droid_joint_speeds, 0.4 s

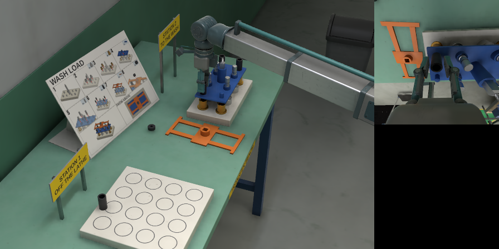R joints 23 94 220 220 0 -94 -18, 879 -344 97, 0 0 -100, -8 -100 0, 34. Torso joints 653. Base. Camera 464 1264 1138, 23 -77 -59, -96 -28 0

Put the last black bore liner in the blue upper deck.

[0.00, 0.05, 0.001, 0.001, 0.00, -0.05, 0.00, 0.65, 0.000, 0.000, 0.000, 0.000]
